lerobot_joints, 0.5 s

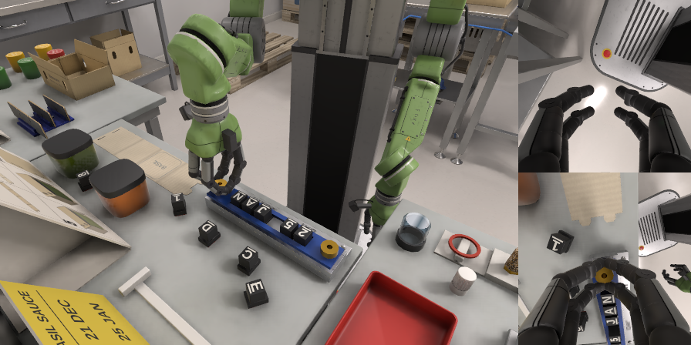R joints -16 -31 69 75 60 -148 -82, 405 -105 902, 0 0 -100, -93 37 0, 0, tips 19 -6 145, 18 6 146, -18 3 145, -18 -3 145. L joints -4 -54 35 68 15 -56 40, 127 194 577, 0 0 -100, -93 -36 0, 30, tips 18 23 147, 18 -23 146, -18 -23 146, -18 23 146. Torso joints 740. Base. Camera 802 169 1317, -70 -34 -64, -41 91 -3
{"right_j1.pos": -16.1, "right_j2.pos": -31.4, "right_j3.pos": 68.6, "right_j4.pos": 75.1, "right_j5.pos": 59.7, "right_j6.pos": -147.7, "right_j7.pos": -82.4, "right_grip.pos": 0, "right_thumb_x.pos": 18.9, "right_thumb_y.pos": -6.4, "right_thumb_z.pos": 145.4, "right_index_x.pos": 18.4, "right_index_y.pos": 6.2, "right_index_z.pos": 145.6, "right_middle_x.pos": -18.4, "right_middle_y.pos": 3.4, "right_middle_z.pos": 144.7, "right_ring_x.pos": -18.4, "right_ring_y.pos": -3.4, "right_ring_z.pos": 144.7, "left_j1.pos": -4.1, "left_j2.pos": -54.4, "left_j3.pos": 35.0, "left_j4.pos": 67.8, "left_j5.pos": 15.1, "left_j6.pos": -56.5, "left_j7.pos": 40.5, "left_grip.pos": 24, "left_thumb_x.pos": 18.5, "left_thumb_y.pos": 23.1, "left_thumb_z.pos": 146.5, "left_index_x.pos": 18.4, "left_index_y.pos": -23.2, "left_index_z.pos": 146.4, "left_middle_x.pos": -18.4, "left_middle_y.pos": -23.2, "left_middle_z.pos": 146.4, "left_ring_x.pos": -18.4, "left_ring_y.pos": 23.3, "left_ring_z.pos": 146.5, "t1.pos": 740.4, "forward.pos": 0.0, "left.pos": 0.0, "turn_left.pos": 0.0}

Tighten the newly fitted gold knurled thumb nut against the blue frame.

{"right_j1.pos": -16.0, "right_j2.pos": -38.7, "right_j3.pos": 80.9, "right_j4.pos": 65.7, "right_j5.pos": 52.0, "right_j6.pos": -137.7, "right_j7.pos": -30.3, "right_grip.pos": 0, "right_thumb_x.pos": 18.9, "right_thumb_y.pos": 5.7, "right_thumb_z.pos": 139.7, "right_index_x.pos": 18.4, "right_index_y.pos": -12.1, "right_index_z.pos": 136.6, "right_middle_x.pos": -18.4, "right_middle_y.pos": -12.0, "right_middle_z.pos": 136.6, "right_ring_x.pos": -18.4, "right_ring_y.pos": 11.7, "right_ring_z.pos": 136.7, "left_j1.pos": -4.2, "left_j2.pos": -54.4, "left_j3.pos": 35.0, "left_j4.pos": 67.8, "left_j5.pos": 15.0, "left_j6.pos": -56.4, "left_j7.pos": 40.5, "left_grip.pos": 24, "left_thumb_x.pos": 18.4, "left_thumb_y.pos": 23.4, "left_thumb_z.pos": 146.9, "left_index_x.pos": 18.4, "left_index_y.pos": -23.1, "left_index_z.pos": 147.1, "left_middle_x.pos": -18.4, "left_middle_y.pos": -23.1, "left_middle_z.pos": 147.1, "left_ring_x.pos": -18.4, "left_ring_y.pos": 23.1, "left_ring_z.pos": 147.1, "t1.pos": 740.6, "forward.pos": 0.1, "left.pos": 0.0, "turn_left.pos": 0.0}
